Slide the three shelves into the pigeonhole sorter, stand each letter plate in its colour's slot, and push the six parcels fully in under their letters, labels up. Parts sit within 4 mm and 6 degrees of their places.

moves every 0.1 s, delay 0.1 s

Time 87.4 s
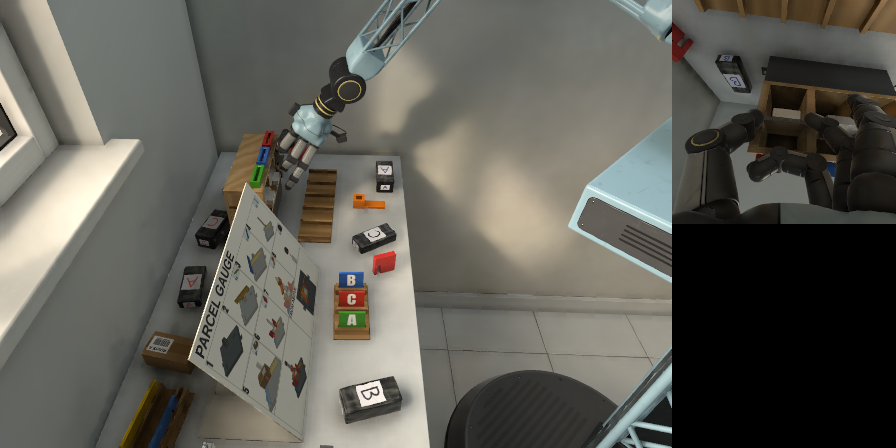C542 R472670510440580507497507400055t500461676i530591678m500539678r470475619e586527489

R511499498
R519498497
R524496497
R527497497
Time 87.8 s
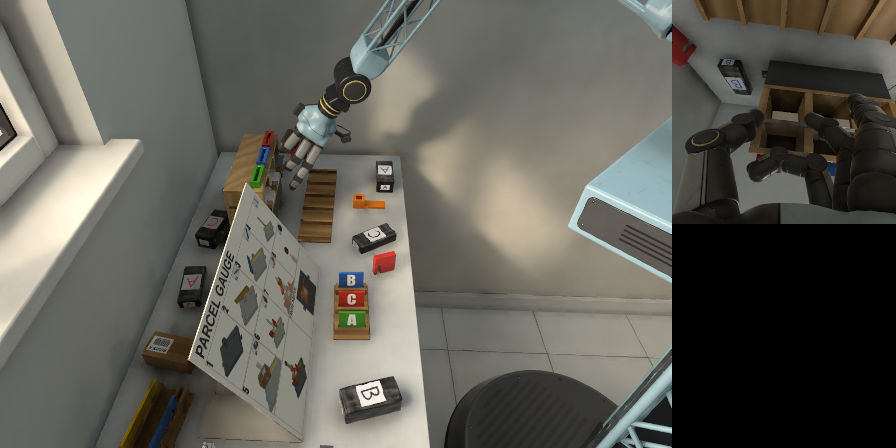C542 R476670509440579507497507400054t500461676i530591678m500539678r470475619e586523487

R525496497
R521498497
R515499498
R508501499
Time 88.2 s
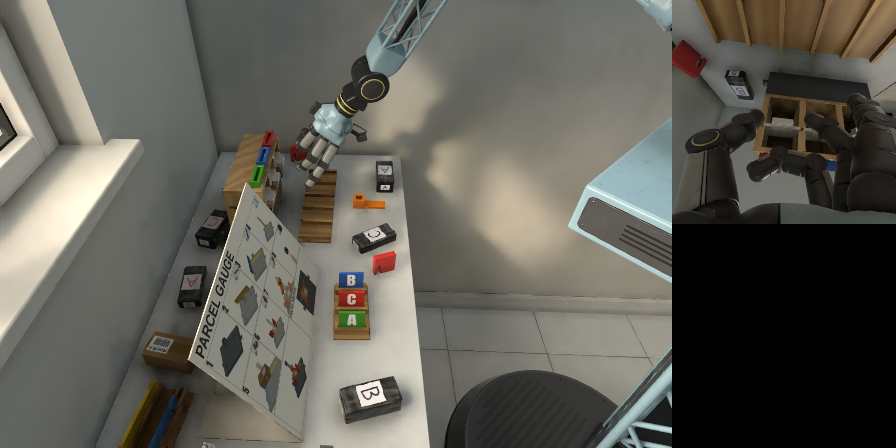C542 R485668508439579507497507400054t500461676i530591678m500539678r470475619e587516484

hold
hold
hold
hold
Rt500498501m500503501r500501506
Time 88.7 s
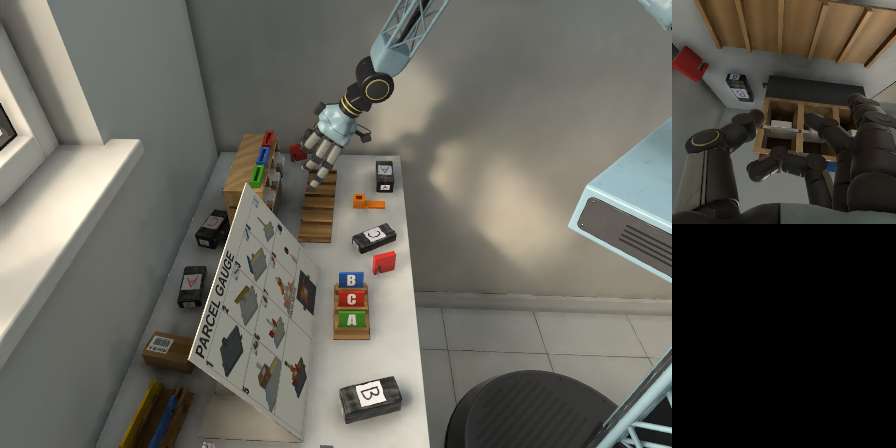C542 R487669508440580507497507400054t500461676i530591678m500539678r470475619e587515483

Rt500485504m500515503r500516534
Rt500465505m500527503r500550559
Rt500454500m500542500r500601551
Rt500464497m500537497r500594525
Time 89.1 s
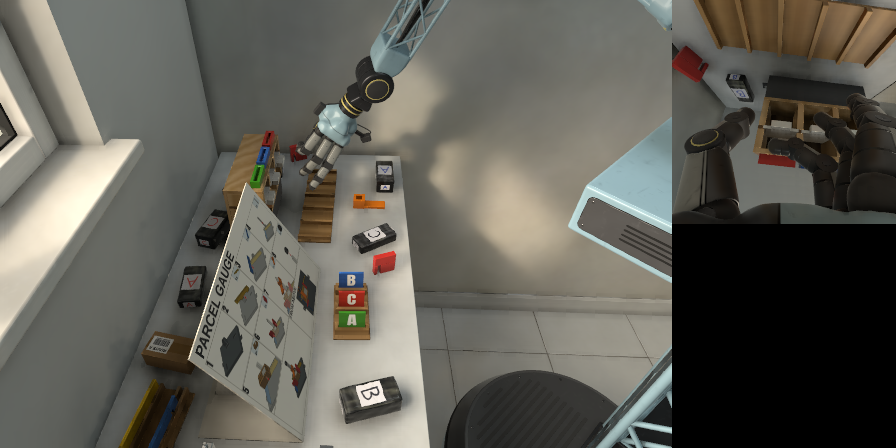C542 R487669508440580507497507400097t500439681i530591678m500559682r470504669e587515483

Rr500557502
Rt500487496m500509497r500528493
Rt500492497
Rt500496498
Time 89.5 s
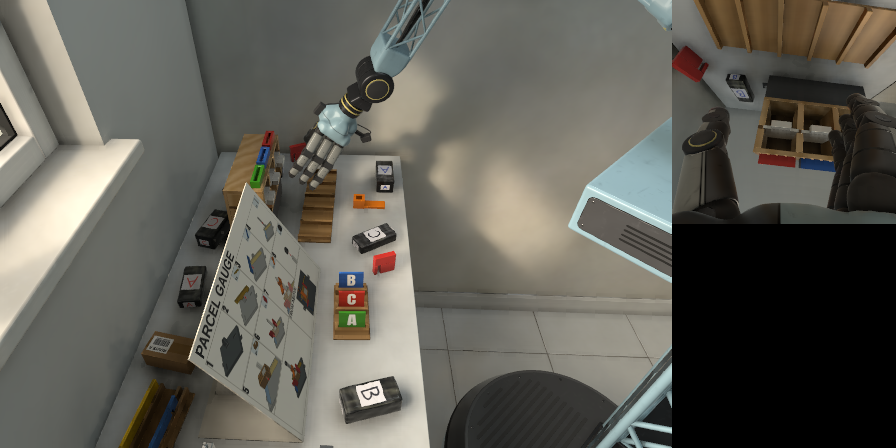C542 R487669508440580507497507400152t500409677i530591678m500590679r470585680e587515483

R502499498t500502499i500496500m500497500r500500499
R505498493500501499500t500506500i500493500m500494500r500494500
R508498487499501498500t500509500i500491500m500491500r500491500
R510499480499500497500t500510499i500490499m500490499r500490499
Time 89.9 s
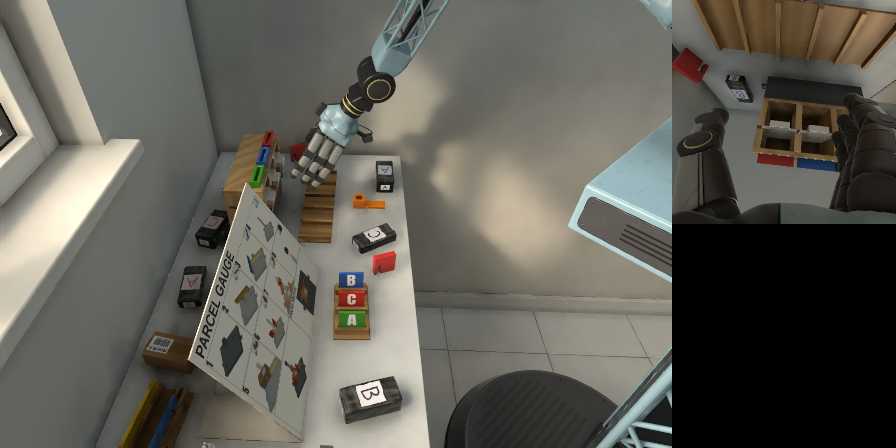C542 R489668506440580507497507400149t500412676i530585679m500585679r470584679e586514482

R512499478499500497500t500509499i500490499m500490499r500490499
R512498476499500496500t500508500i500490500m500490500r500490500
R512498475498501496500t500507500i500490500m500490500r500490500
R512498477498501496500t500507500i500489500m500490500r500490500
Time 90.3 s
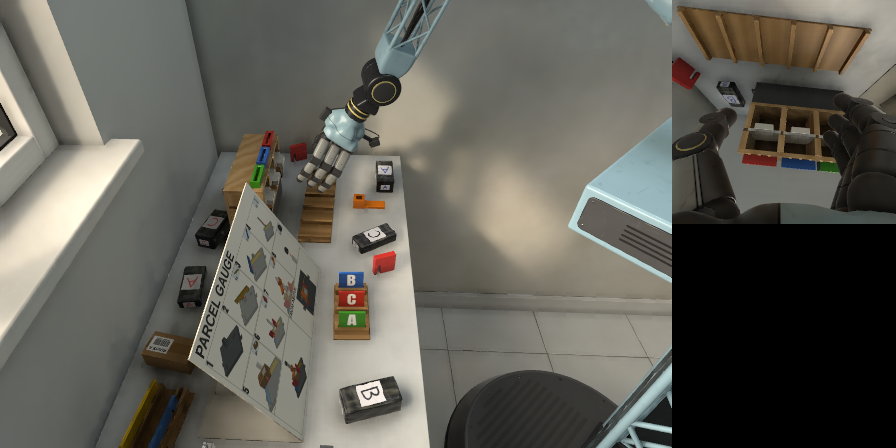C542 R493668497444583506497505400125t500423676i530572678m500572678r470571678e583508476

R513499478498500496500t500507500i500489500m500489500r500489500
R513499477499500496500t500508500i500489500m500489500r500489500
R514499477499500496500t500508499i500489500m500489500r500489500
R513499476499501496500t500509499i500489500m500489500r500489500
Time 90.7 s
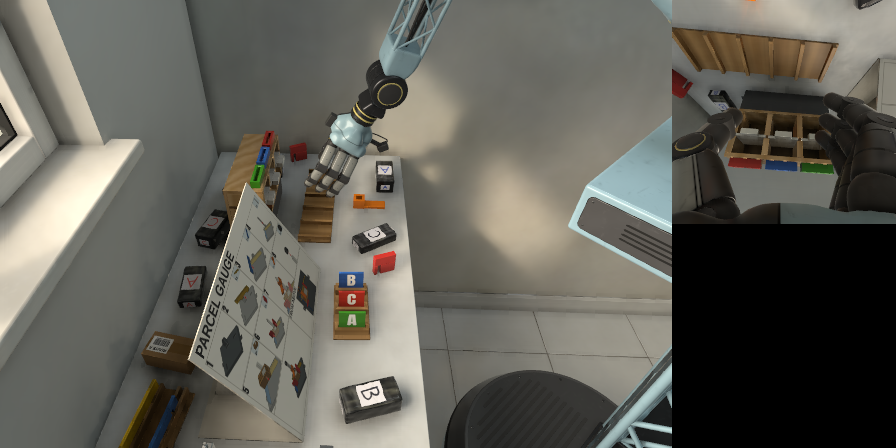C542 R499667488448585505496503400103t500432676i530558678m500558678r470558678e580503470

R513498477498501496500t500509500i500489500m500489500r500489500
R512498477498500496500t500510500i500489500m500488500r500489500
R512497478498500496500t500511500i500488500m500488500r500488500
R512498478499500496500t500510500i500488500m500488500r500488500
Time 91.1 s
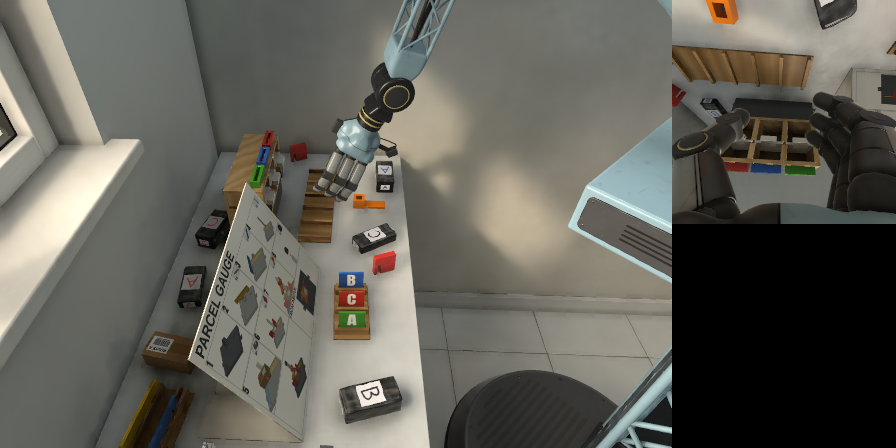C542 R504667479453588503496501400079t500442676i530544678m500544678r470544678e578499463

R512499477499500496500t500510500i500488500m500489500r500488500
R511500476499500496500t500510500i500489500m500489500r500489500
R509501476499500496500t500511500i500489500m500489500r500489500
R506503475499500496500t500512500i500495500m500494500r500495500
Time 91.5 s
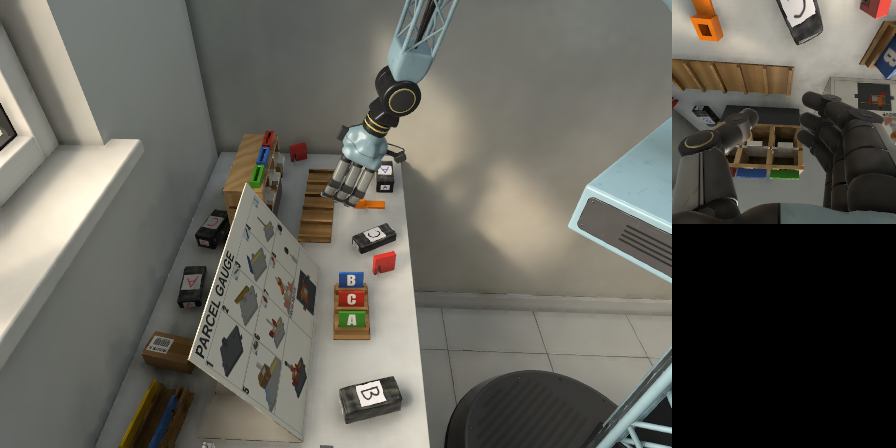C542 R509666469457590502495500400053t500454676i530530678m500530678r470530678e575495457

R504505474499500496500t500512500i500495500m500495500r500494500
R502505474500500496500t500512500i500496500m500496500
R502504474500499496500t500512500
R503504472500499496500t500503499r500497499
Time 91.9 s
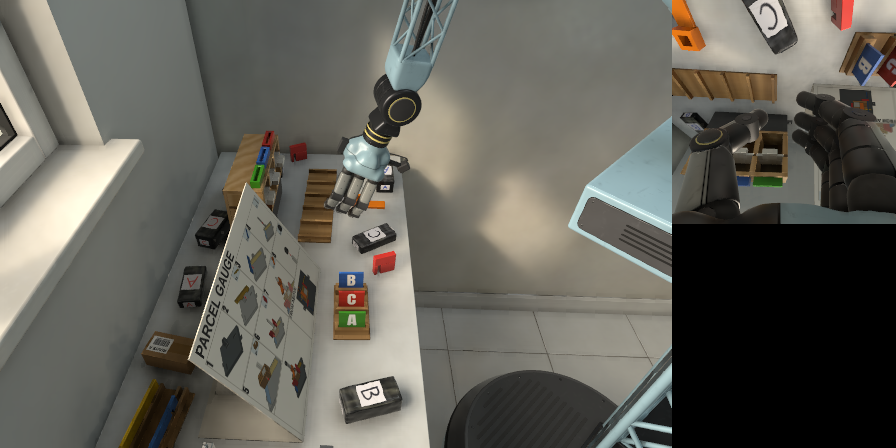C542 R510668459462592501496500400033t500467676i530524678m500524678r470523678e570494449

R504504473500500496500t500509497i500494498m500494498r500494498
R504504472500500496500t500503500i500499500m500499500r500501500
R503504472500499496500t500502500i500499500r500501500
R504505473500499496500t500507498i500497499m500497499r500497499
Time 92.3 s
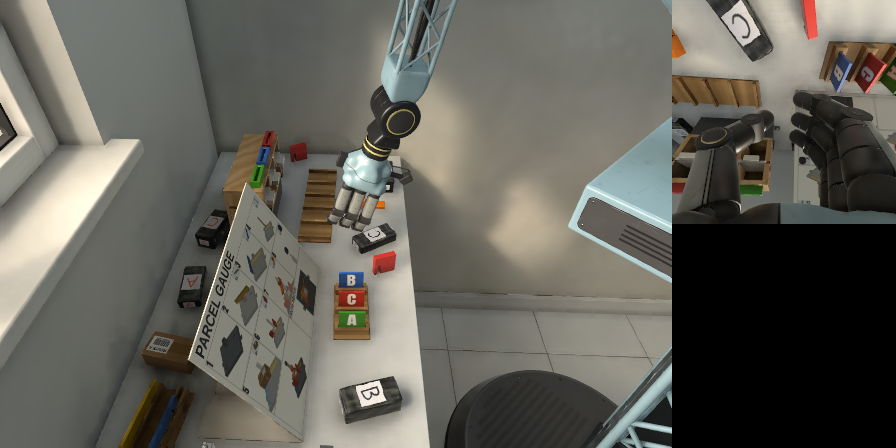C542 R512670448467594501496500400023t500474675i530520677m500520677r470521677e565493439

R505505474500500497500t500501501i500502501m500502501r500501501
R504505473500500497500t500502500i500501500m500499500r500499500
R504504473500499496500t500498502i500503501m500503501r500503501
R504503473500499496500t500499501
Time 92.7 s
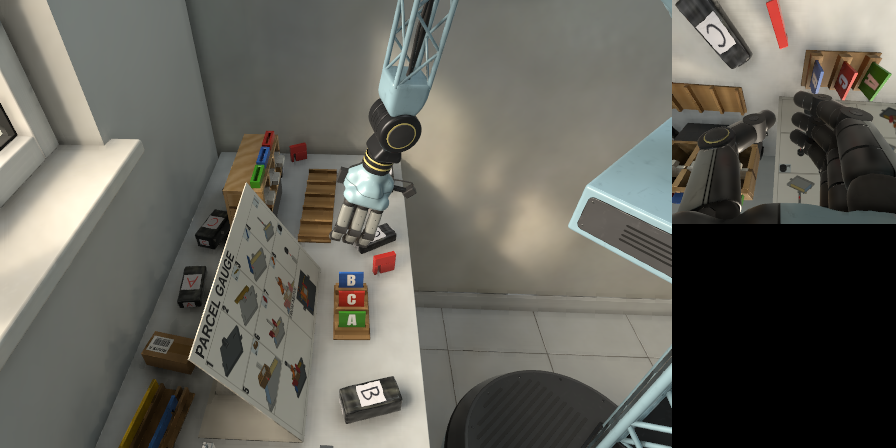C542 R513672437471596501497500400021t500476675i530521678m500521678r470520678e560493429

R504503473500500496500
R504503473500500496500
R504504473500499496500
R504504473500499496500
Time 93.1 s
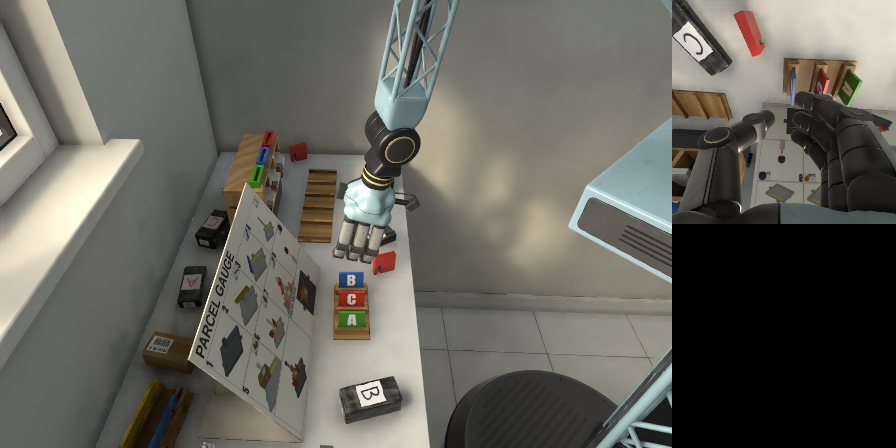C542 R515673426476597500498500400024t500475676i530522678m500522678r470522678e557493420

R504504473500500496500
R503504473500500497500
R500508476500499497500
R498513480
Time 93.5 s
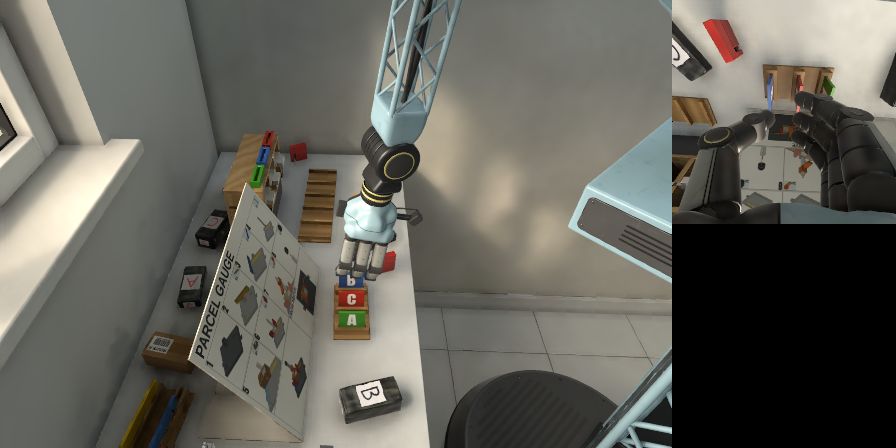C542 R517675415481598500498500400024t500475676i530522678m500522678r470522678e555494411

R496516485
R496514489
R498510493
hold
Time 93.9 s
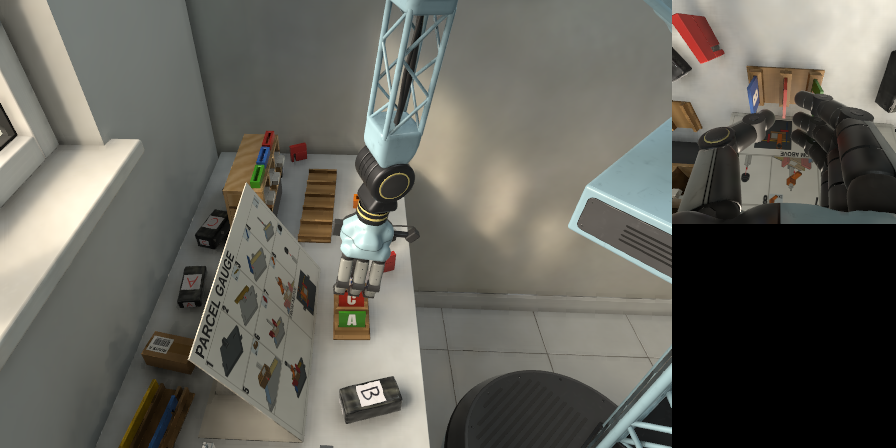C542 R515681409482598500499500400024t500475676i530522678m500522678r470522678e550499405

hold
hold
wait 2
R500502500
R499505501
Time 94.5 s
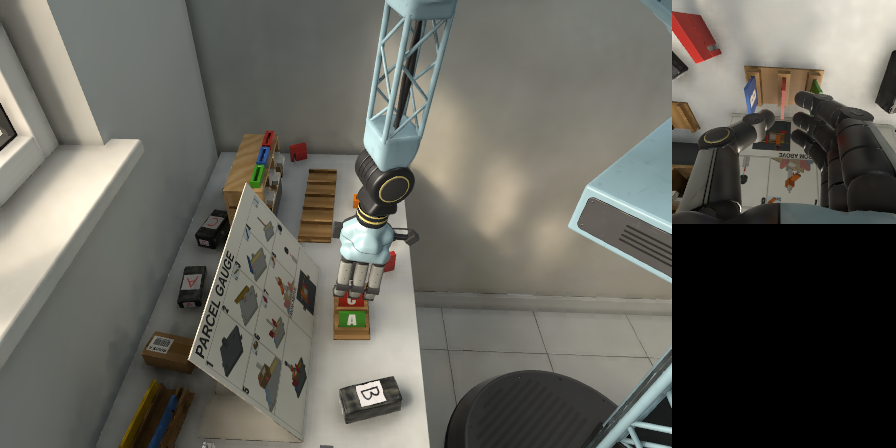C542 R515681409482598500499500400024t500475676i530522678m500522678r470522678e549500404

R499510501
R500512501
R501513501
R501512502
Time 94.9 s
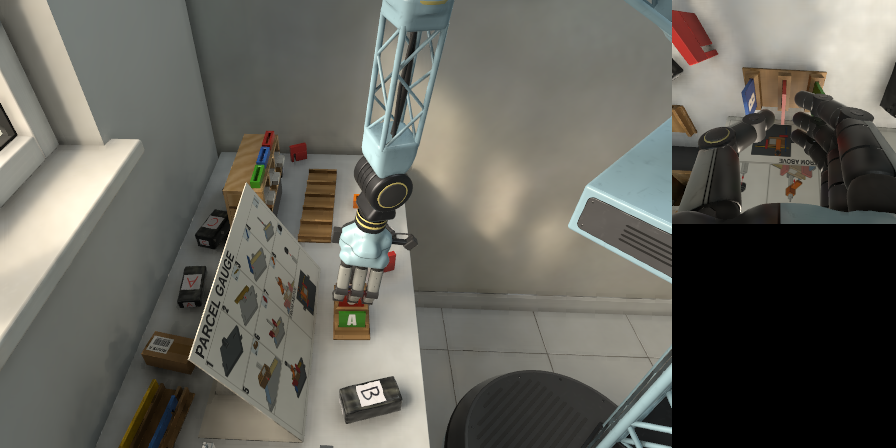C542 R515685409482598500499500400024t500475676i530522678m500522678r470522678e547503404

R501513501
R501512500
R500510500
R501508500
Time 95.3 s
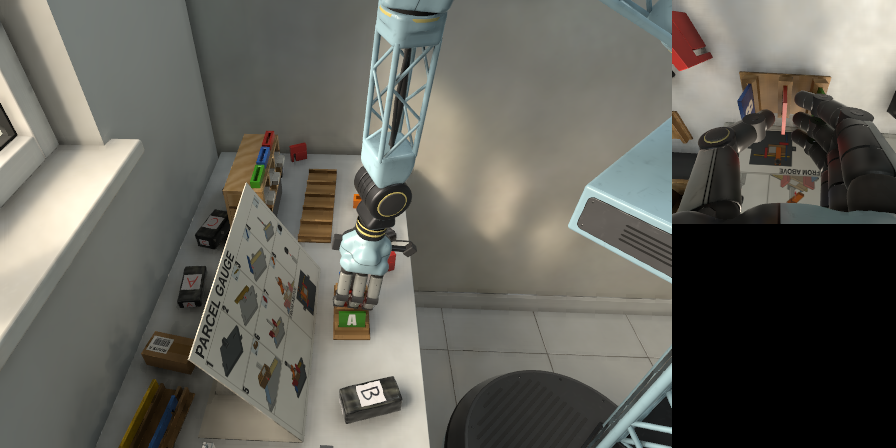C542 R515690409482598500499500400024t500475676i530522678m500522678r470522678e545508403

hold
hold
hold
hold
hold
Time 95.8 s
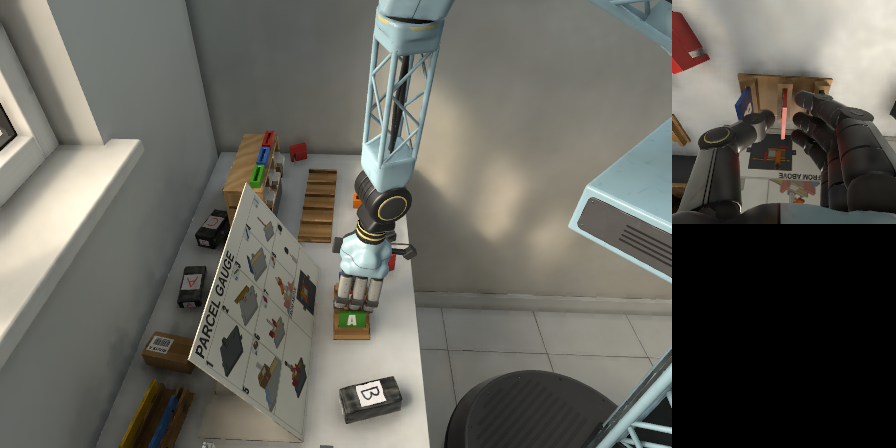C542 R515692409482598500499500400024t500475676i530522678m500522678r470522678e543510402

R500500500t500504500i500496500m500496500r500497500
Rt500505500i500495500m500495500r500495500
Rt500505500i500495500m500495500r500495500
Rt500505500i500495500m500495500r500495500
Rt500505500i500495500m500495500r500495500
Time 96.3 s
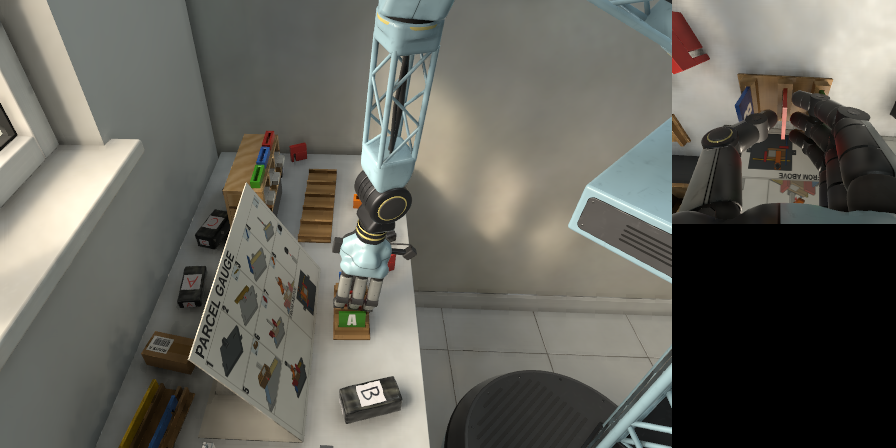C542 R515692409482598500499500400016t500479676i530518678m500518678r470518678e543510402

Rt500505500i500495500m500495500r500495500
Rt500505500i500495500m500495500r500495500
Rt500505500i500495500m500495500r500495500
Rt500505500i500494500m500495500r500495500
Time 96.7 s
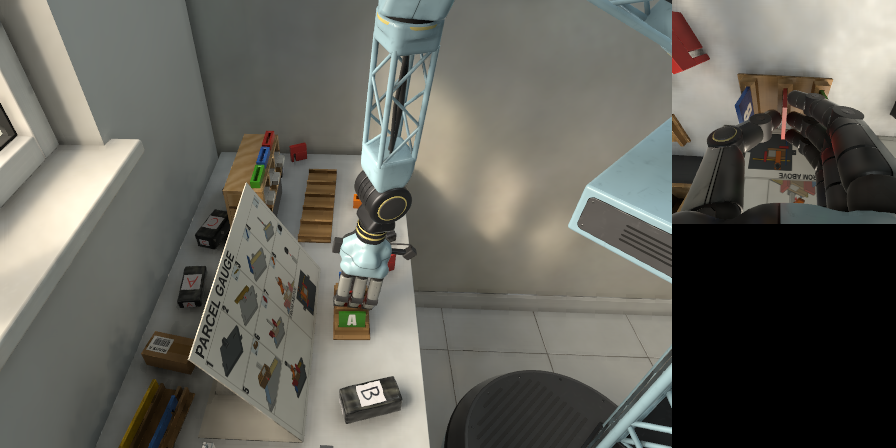C542 R515692409482598500499500400004t500485676i530512678m500512678r470513678e543510402

Rt500504498i500497499m500498499r500498499
Rt500513494i500494497m500494497r500494497
Rt500521489i500490495m500489495r500490495
Rt500523488i500488494m500488494r500488495
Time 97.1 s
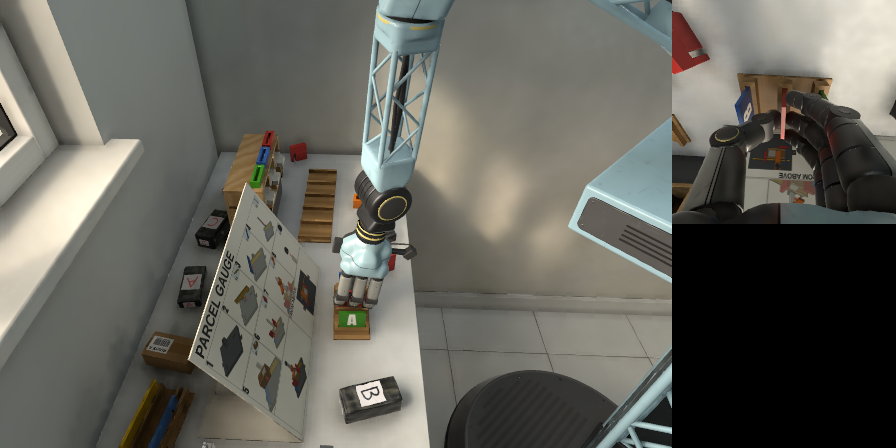C542 R515692409482598500499500400001t500486676i530510679m500511678r470511678e543510402

Ri500487494m500487494
Rr500488495
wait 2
R501494500
R501488500
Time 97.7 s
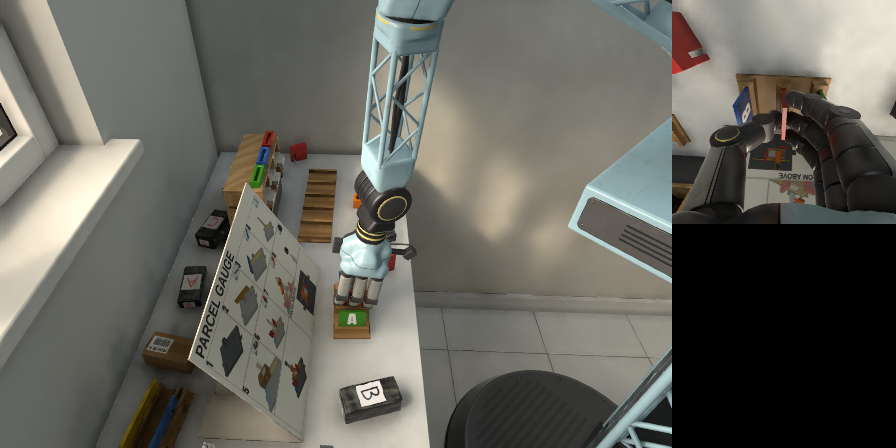C542 R515692409482598500499500400000t500488675i530509678m500510678r470510678e543510402

R501478500
R501473500
R500469501
R500470501
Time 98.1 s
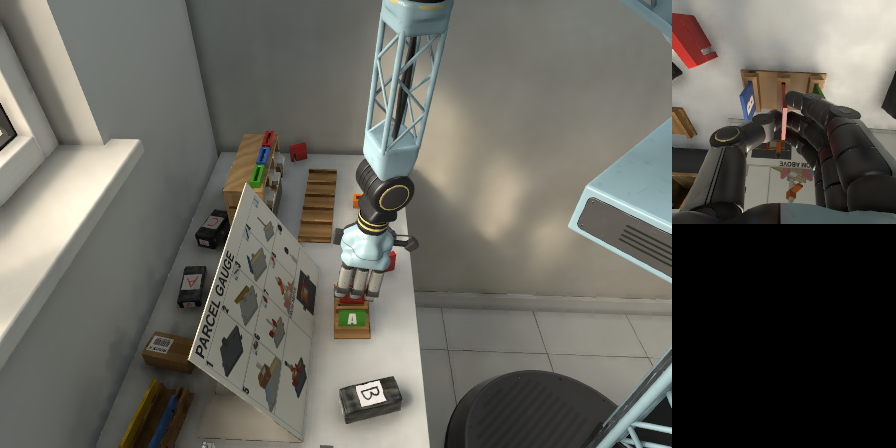C542 R515685409482598500499500400000t500488675i530509678m500510678r470510678e547503403

R500470502
R500472504
R499475510499503500500
R496479517499507500500
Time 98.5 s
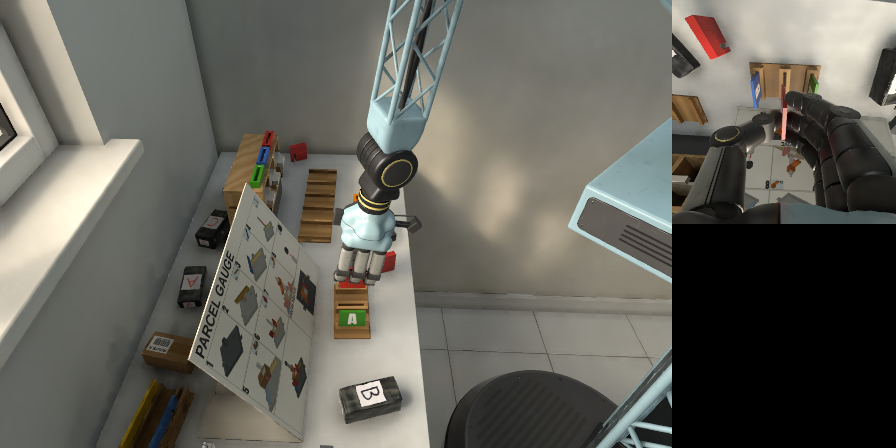C542 R515673410482598500499500400000t500488675i530509678m500510678r470510678e555492406

R494483523500509500500
R493485526500510500500
R494486525500511500500
R494486525500511500500
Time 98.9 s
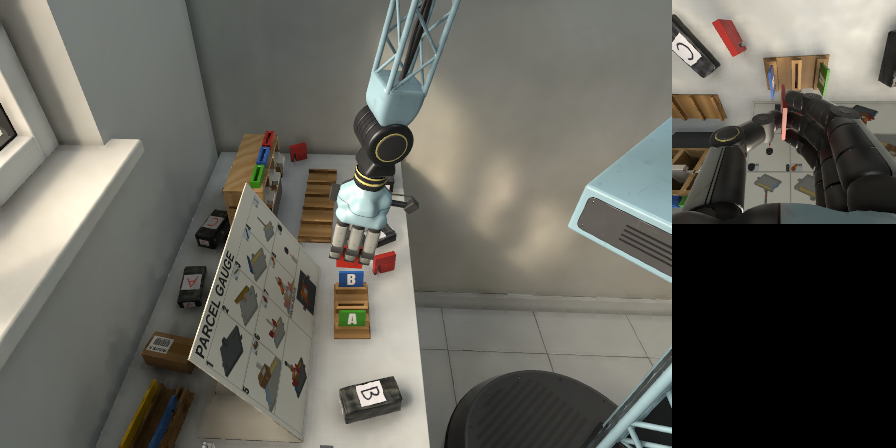C542 R513665418482598502488500401000t500488675i530509678m500510678r470510678e561487414

R493486525500510500500
R492486524500510500500
R493487525500511500500
R494486525500511500500e508494507
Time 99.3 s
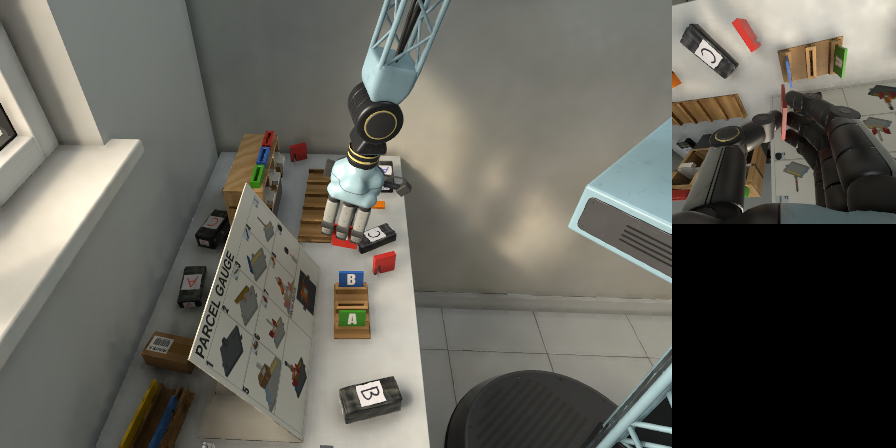C542 R511659428482598505473500404000t500488675i530509678m500510678r470510678e565484420

R493485525500510500500
R492485526500510500500
R492485526500511500500
R492485524500511500500
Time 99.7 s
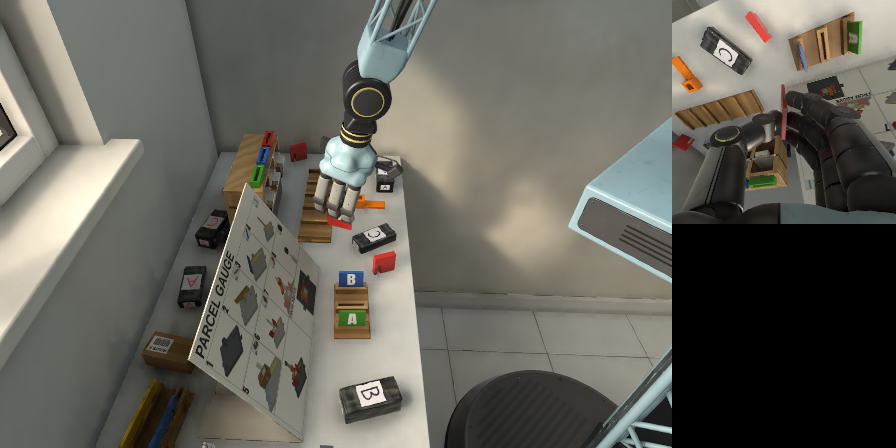C542 R508654439483598507459500409000t500488675i530509678m500510678r470510678e568482423

R492484523500511500500
R492484524501510500500
R493485526501510500500
R492486525500511500500
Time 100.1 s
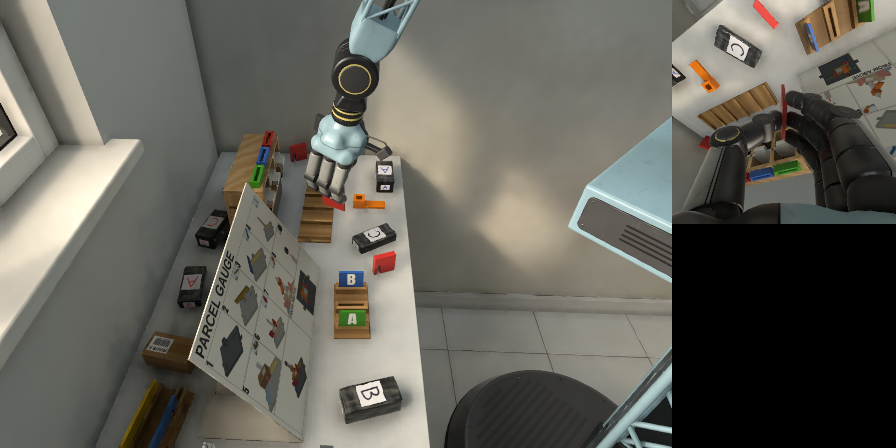C542 R504648448484598510446500416000t500488675i530509678m500510678r470510678e571480426

R489489525500513500500
R485492525500513500500
R482496524500514500500
R482496525500514500500
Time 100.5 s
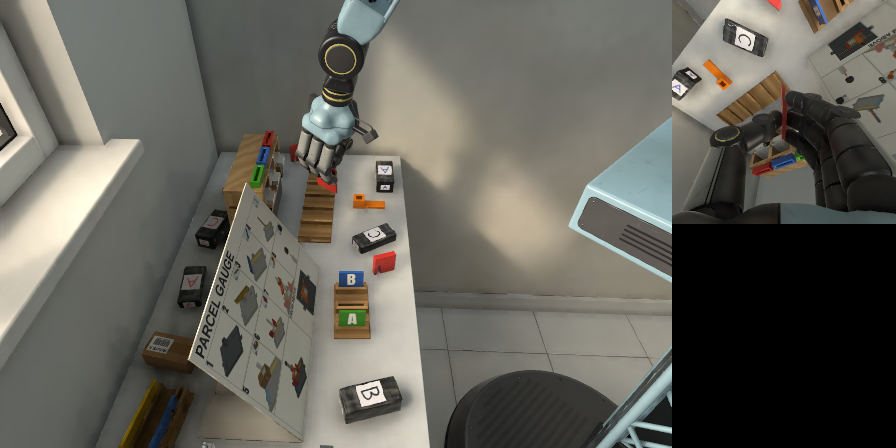C542 R500643459486598512432500426000t500488675i530509678m500510678r470510678e571480427

R484495526501514500500
R485494526501514500500
R484493525501514500500
R483493525500514500500
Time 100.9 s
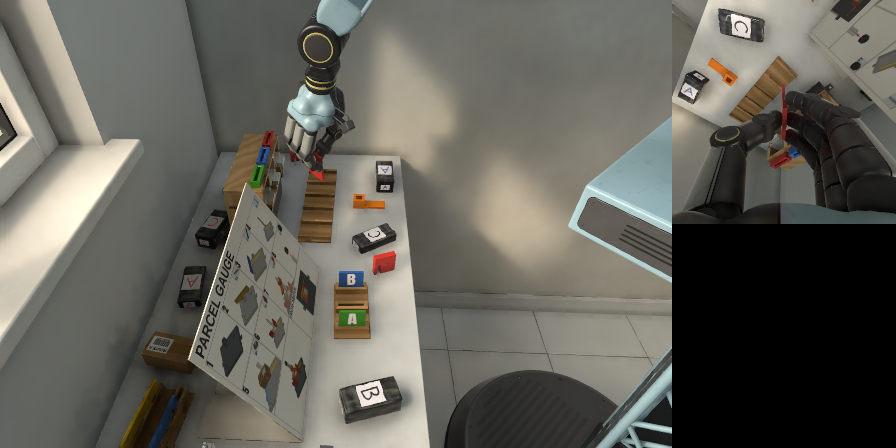C542 R493641469489598515419500441000t500488675i530509678m500510678r470510678e568484428

R483495525500514501500
R483496525501514501500e488513500
R484496524501514500500e487515499
R484495524500514500500e487515501
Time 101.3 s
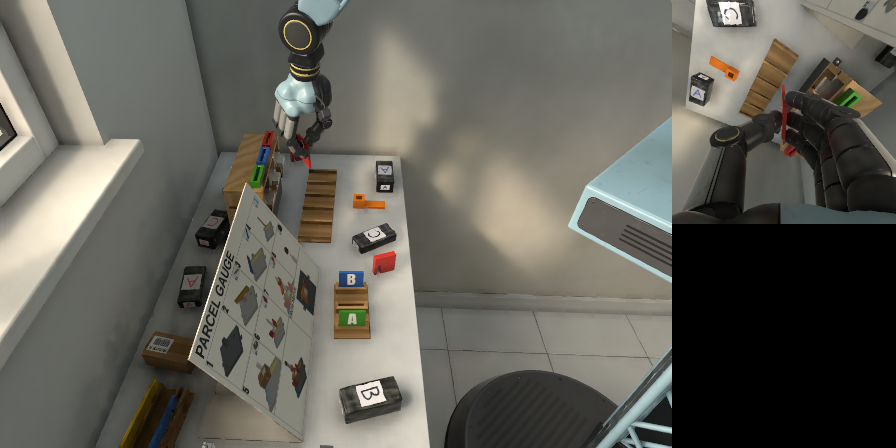C542 R486639479492598516409500458000t500488675i530509678m500510678r470510678e564489429

R484495525500514500500
R483495526501514501500
R483495525501514501500
R484494526500514500500
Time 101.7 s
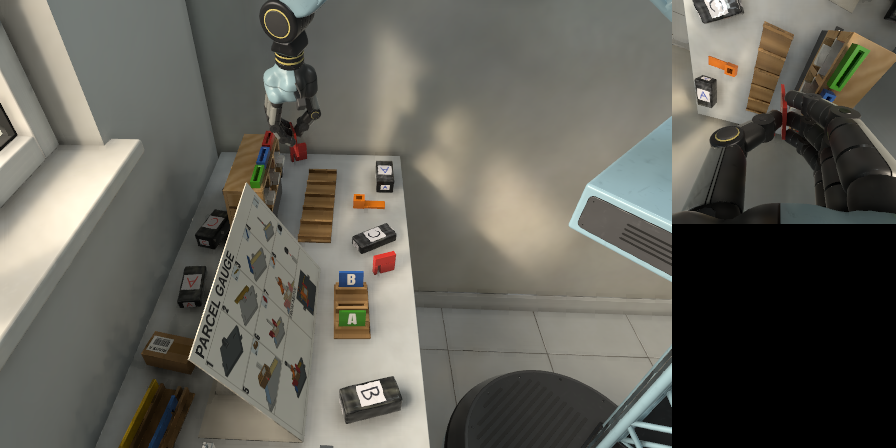C542 R480637489496598518403500477000t500488675i530509678m500510678r470510678e559496430

R486495527500514500500
R485496527501513500500
R484498523501511501500
R481499520500509501500
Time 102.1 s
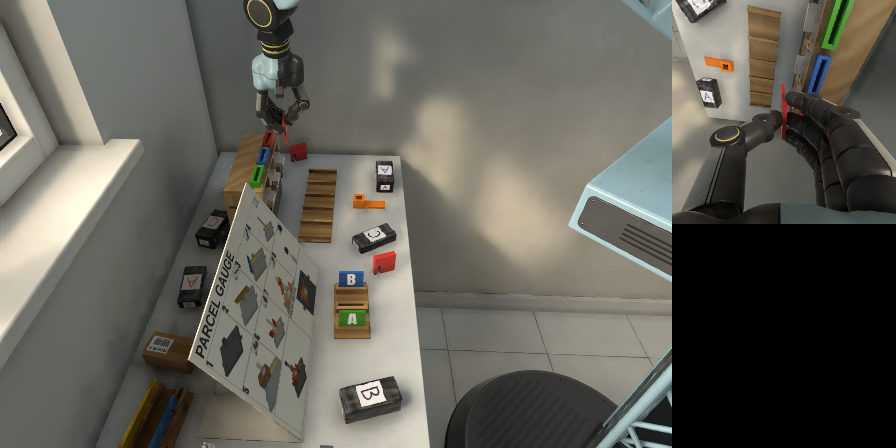C542 R474635500500598518400500497000t500488675i530509678m500510678r470510678e554504433

R479503518
R478507515
R481508510
R486505507501500500500
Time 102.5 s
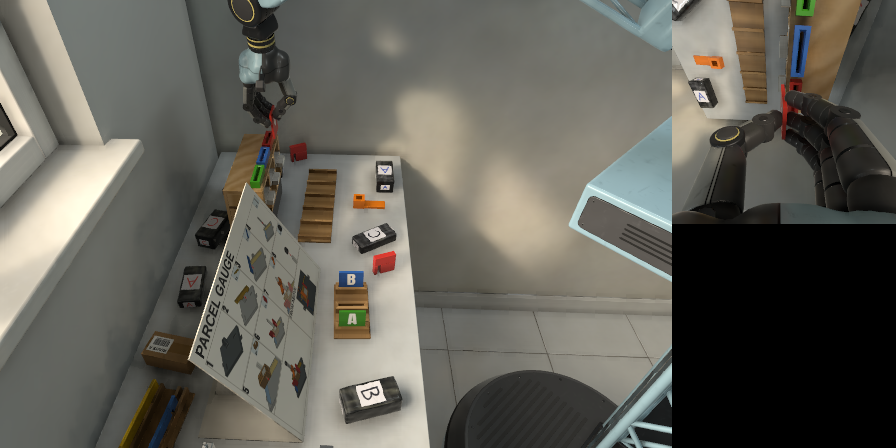C542 R465636507501598518400500505000t500488675i530509678m500510678r470510678e550515438

R493502504r500487494
hold
hold
hold
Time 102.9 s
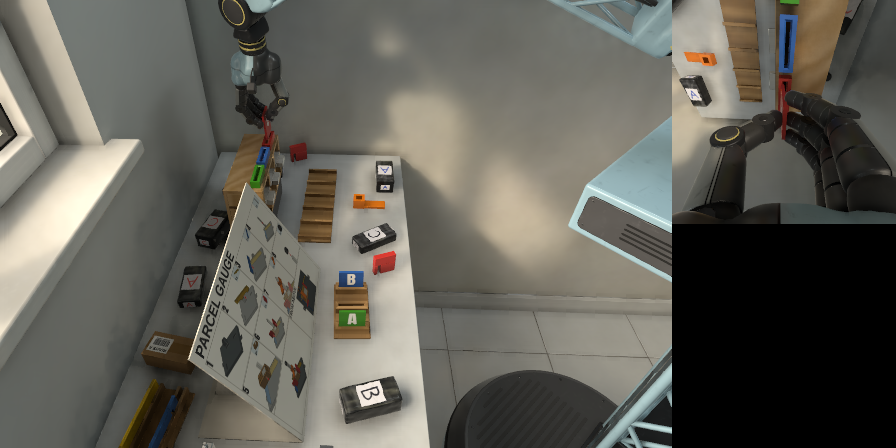C542 R461638509501598519400500505000t500488675i530509678m500510678r470510678e548520439

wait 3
R500499500
hold
hold
R500500500499500502500
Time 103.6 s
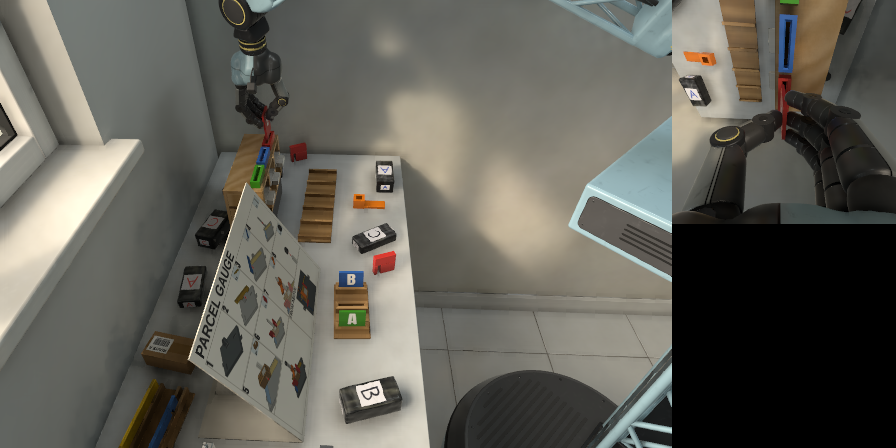C542 R461637509501598519400500505000t500488675i530509678m500510678r470510678e548520439

R500501501499500503500
R501501502500500505500
R501502501500500505500
R501503501500500504500
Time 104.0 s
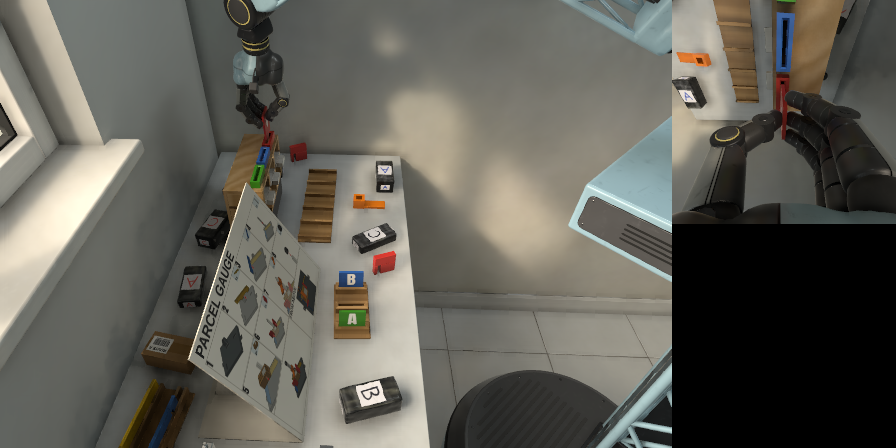C542 R461638509496598518400495505000t500488675i530509678m500510678r470510678e550518440

R501504501
R500503501
R501502500
hold
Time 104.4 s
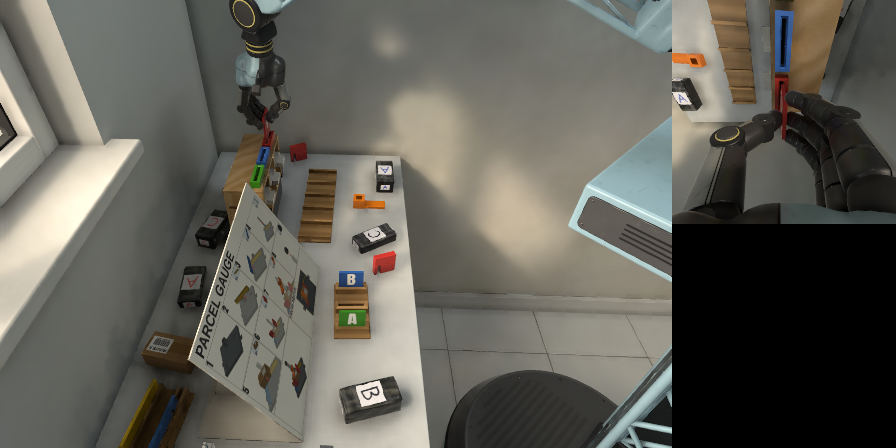C542 R461639510494598518400493505000t500488675i530509678m500510678r470510678e551517440

R501500500
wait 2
R500500499
R500501499
R500503499
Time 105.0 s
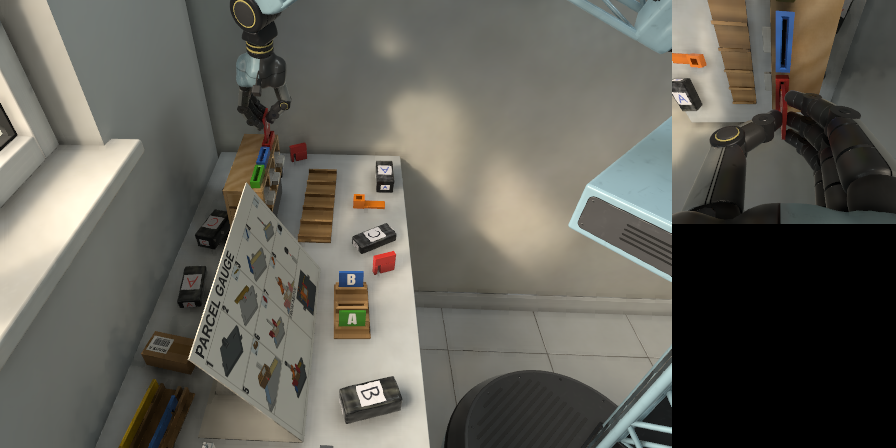C542 R462639510494598518400493505000t500488675i530509678m500510678r470510678e551516440

R501505499
R501505499
R501505500
R501505500
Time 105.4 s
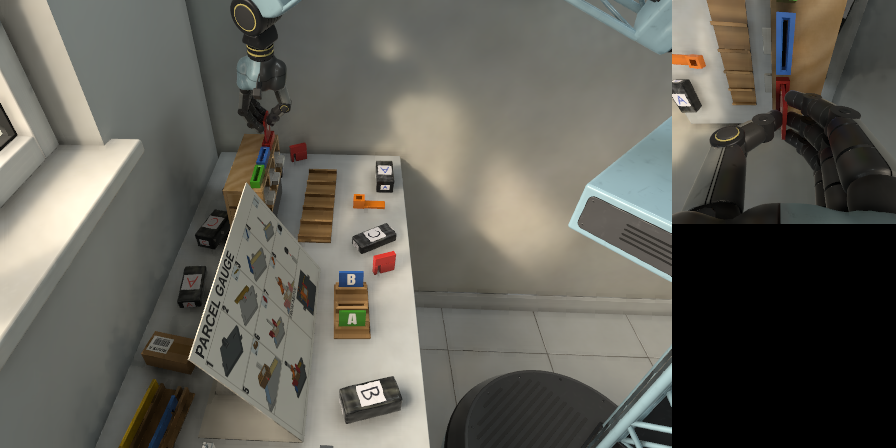C542 R462641509494598518400493505000t500488675i530509678m500510678r470510678e550517440

R501506500
R500506500
R500505500
R500504500
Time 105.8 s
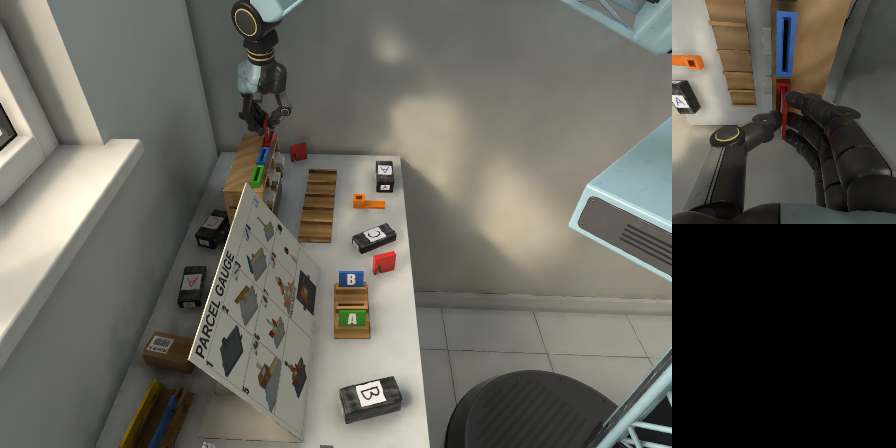C542 R462644509494598518400493505000t500488675i530509678m500510678r470510678e550518441

R500503501
hold
hold
hold
R500502500
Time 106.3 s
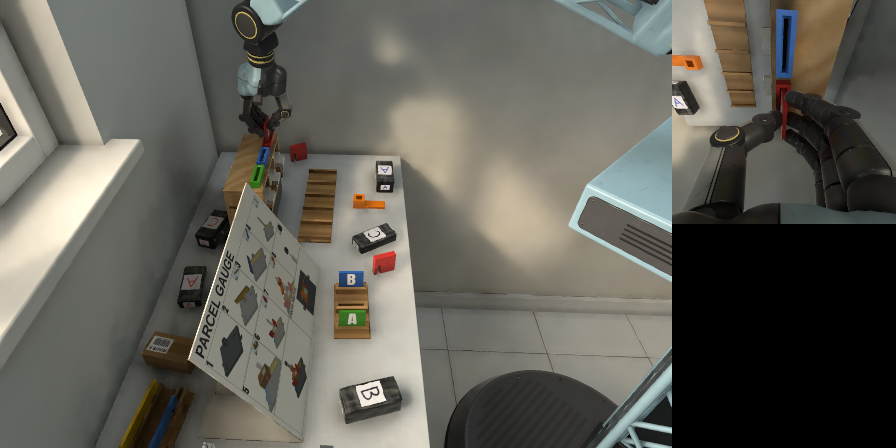C542 R462645510494598518400493505000t500488675i530509678m500510678r470510678e549519441

R500505500
hold
hold
R500503499t500511496i500494498m500494498r500493498
R500502499t500500501i500499500m500499500r500499500
